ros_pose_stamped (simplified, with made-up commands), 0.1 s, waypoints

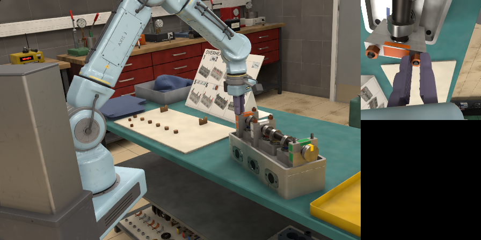R 439 -329 166, 0 0 -100, -93 38 0, 12. Base. Camera -688 -627 535, 87 39 -32, 38 -92 -9
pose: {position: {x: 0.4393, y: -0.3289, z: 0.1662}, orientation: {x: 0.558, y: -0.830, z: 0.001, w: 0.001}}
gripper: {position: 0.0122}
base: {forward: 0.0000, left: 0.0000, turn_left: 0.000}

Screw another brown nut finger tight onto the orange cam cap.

pose: {position: {x: 0.4400, y: -0.3274, z: 0.1661}, orientation: {x: 0.408, y: -0.913, z: 0.001, w: 0.001}}
gripper: {position: 0.0003}
